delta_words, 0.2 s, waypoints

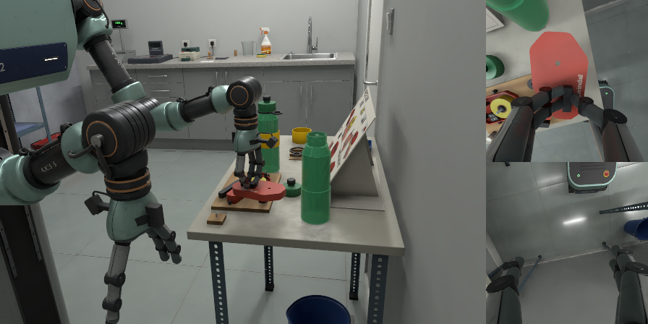R -167 373 498, 0 100 0, 37 0 93, 126, tips 0 -75 146, 12 74 147, -12 74 147. L -4 421 962, 1 100 0, -54 0 -84, 8, tips 0 14 145, 12 -11 146, -12 -11 146. Base. Camera 536, -2 36 93, 100 5 0

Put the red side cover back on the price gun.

R right 0 tipaway 0 L right 1 up 3 away 25 cw 9 close 8t500476488i500517492m500520491 B500500500
